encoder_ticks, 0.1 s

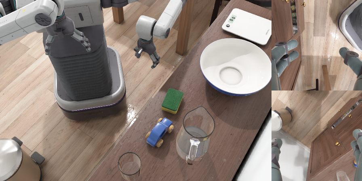R joints 133 12 -70 84 -72 115 169, 488 35 940, 0 0 -100, 0 100 0, 126, tips 0 -75 146, 12 74 147, -12 74 147. L joints -56 71 76 144 -95 91 -101, 349 352 626, -1 1 -100, -71 -70 0, 77, tips 0 51 146, 12 -43 147, -12 -43 147. Torso joints 64. Camera 1223 199 1734, -54 5 -84, 16 99 -4
3563,2185,1256,3002,1230,3359,3975,126,0,-75,146,12,74,147,-12,74,147,1410,2854,2916,3682,962,3085,902,77,0,51,146,12,-43,147,-12,-43,147,64

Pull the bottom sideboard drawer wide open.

3561,2185,1254,3002,1229,3358,3973,126,0,-75,146,12,74,147,-12,74,147,1359,2886,2879,3677,911,3024,881,66,0,42,146,12,-39,147,-12,-39,147,64
